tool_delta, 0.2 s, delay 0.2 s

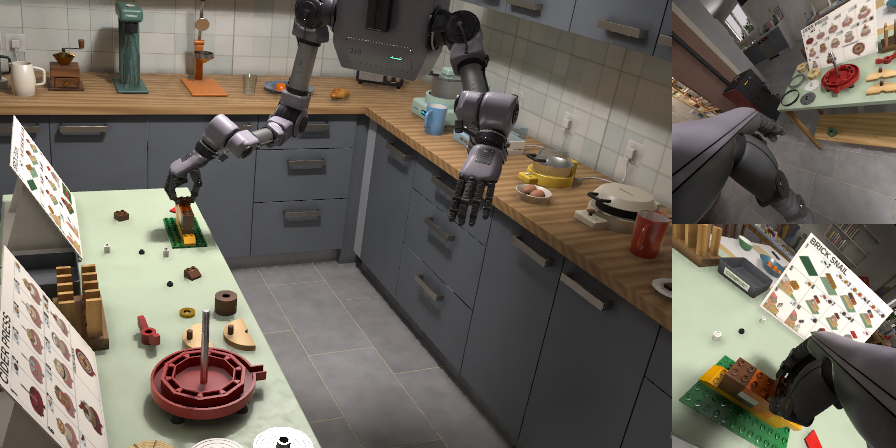R -350 787 1873, 0 100 0, -94 0 -34, 25, tips 14 25 125, 22 65 125, 5 65 125, -12 43 56, -28 40 51. L 332 551 1403, 0 100 0, 41 0 91, 96, tips 15 12 123, 26 -105 124, 5 -106 125, -16 -106 122, -40 -102 103. Base. Camera 1730, 4 40 92, 99 -10 0

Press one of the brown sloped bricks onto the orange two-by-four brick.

R499499513500500500485t506543481i498480492m500481491r500500500l500499500 L500500500 B500500500
